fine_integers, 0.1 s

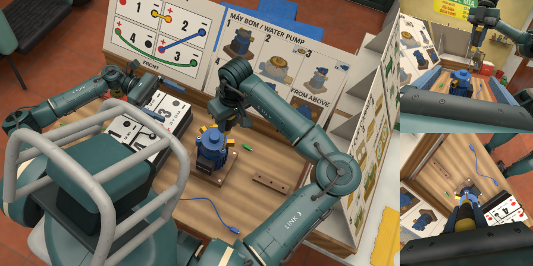R 437 -63 311, 0 -1 -100, -88 48 0, 29. L 464 129 244, 0 -100 -1, -100 0 1, 110. Base. Camera -98 -231 1163, 48 22 -85, 47 -88 3
43711,-6277,31087,15979,-27025,107,2880,46431,12940,24371,12170,-12080,12007,10971,0,0,0

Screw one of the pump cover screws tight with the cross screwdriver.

43713,-6277,30687,12437,-28818,103,6,46477,12943,24342,12174,-12075,12001,10972,-6,3,0
